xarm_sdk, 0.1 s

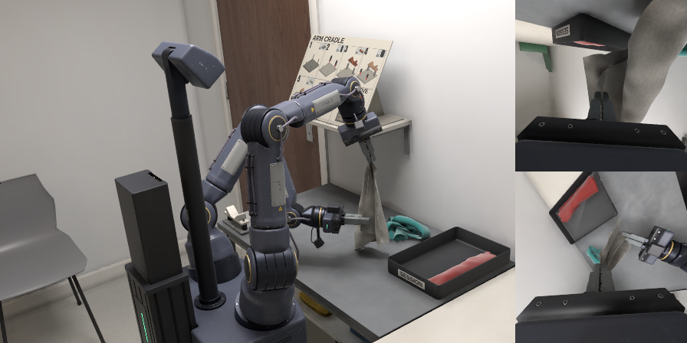R 495 -87 338, 32 -7 -95, -84 44 -31, 2. L 466 -89 146, 67 -74 -4, 74 67 0, 2. Base. Camera -540 -1269 913, 46 82 -35, 85 -52 -11
right.set_servo_cartesian([494.6, -87.0, 337.9, -161.7, 4.8, -116.2])
right.set_gripper_position(16)
left.set_servo_cartesian([465.7, -88.6, 146.1, 176.4, 87.9, 128.5])
left.set_gripper_position(15)
base.move(0.0, 0.0, 0.0)

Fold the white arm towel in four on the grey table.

right.set_servo_cartesian([494.4, -86.7, 337.2, -161.8, 4.8, -115.7])
right.set_gripper_position(26)
left.set_servo_cartesian([462.2, -85.6, 145.8, 170.0, 86.8, 121.7])
left.set_gripper_position(21)
base.move(0.1, -0.3, 0.0)
